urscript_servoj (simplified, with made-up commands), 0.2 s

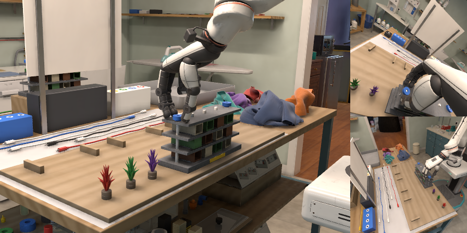R joints -30 -8 129 -57 41 63, 521 177 1011, 5 -1 -100, 98 -19 5, 34, tips 22 38 176, 34 94 178, 9 94 178, -14 58 90, -31 57 82. Torso joints 499. Base. Camera -74 975 1233, 59 -78 -23, -79 -61 3
servoj([-0.5285, -0.1356, 2.2524, -0.9935, 0.7225, 1.1060])
rq_move(190)
set_thumb([0.022, 0.038, 0.176])
set_index([0.034, 0.094, 0.178])
set_middle([0.009, 0.094, 0.178])
set_ring([-0.014, 0.058, 0.090])
set_little([-0.031, 0.057, 0.082])
set_torso([0.499])
set_base([0.000, 0.000, 0.0000])

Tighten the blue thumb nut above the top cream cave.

servoj([-0.5267, -0.1388, 2.2581, -0.9922, 0.7124, 1.1092])
rq_move(187)
set_thumb([0.022, 0.036, 0.177])
set_ring([-0.014, 0.058, 0.093])
set_little([-0.030, 0.057, 0.083])
set_base([0.000, 0.000, 0.0001])
